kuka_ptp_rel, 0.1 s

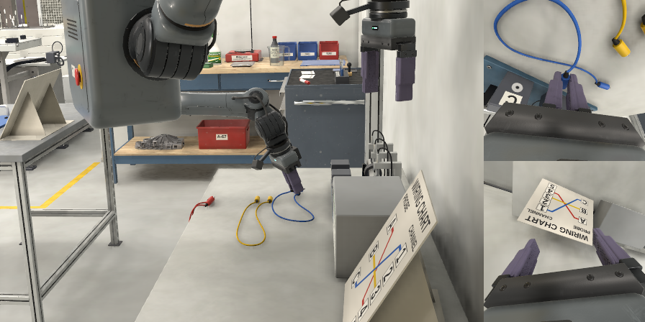R joints -10 135 20 120 -68 40 140, 389 -367 453, 0 0 -100, 0 100 0, 94. L joints 27 44 -35 90 -62 -46 96, 542 317 62, 38 1 -93, -2 100 0, 13. Torso joints 558. Base. Camera -266 -1352 643, 35 90 -26, 93 -37 -3

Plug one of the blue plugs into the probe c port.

L: PTP_REL {A1 0.38, A2 -0.06, A3 -0.64, A4 -0.10, A5 0.17, A6 1.28, A7 -2.83}
L: GRIP(0.0)
